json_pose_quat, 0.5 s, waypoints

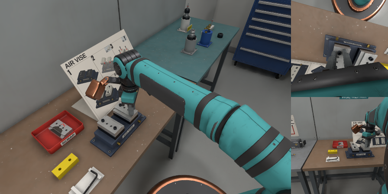R 393 -211 969, 0 -1 -100, -19 98 -1, 21. Camera 165 256 1525, 25 -69 -68, -94 -34 0
{"arm": {"position": [0.393, -0.211, 0.969], "rotation": [0.001, 0.097, -0.995, 0.004], "gripper": 0.021}}

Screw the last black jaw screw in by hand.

{"arm": {"rotation": [0.000, 0.652, -0.759, 0.002]}}
